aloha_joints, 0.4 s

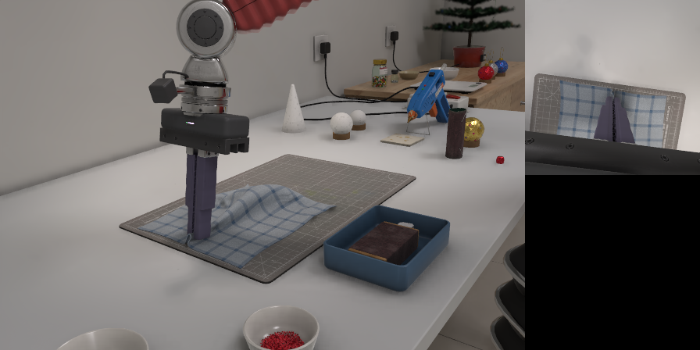R joints 1 62 53 8 58 -49, 806 23 19, 13 12 -98, 70 -71 0, 2. Camera 770 669 314, -9 -94 -32, -99 11 -5
[0.014, 1.077, 0.930, 0.145, 1.011, -0.861, 0.02]

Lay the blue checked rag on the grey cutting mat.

[0.014, 1.084, 0.926, 0.145, 1.009, -0.861, 0.28]
